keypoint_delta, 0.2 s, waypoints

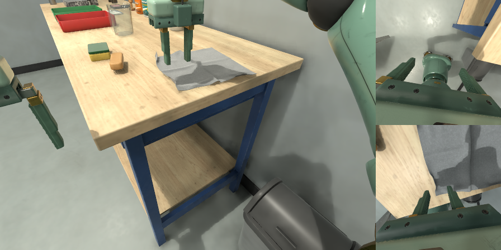R -26 167 448, -1 100 0, 91 1 42, 42. L -246 193 157, 7 99 -10, 83 0 56, 110. Camera 1137, 0 65 76, 100 0 0

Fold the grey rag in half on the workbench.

R499505500500500500500500500 L500500500
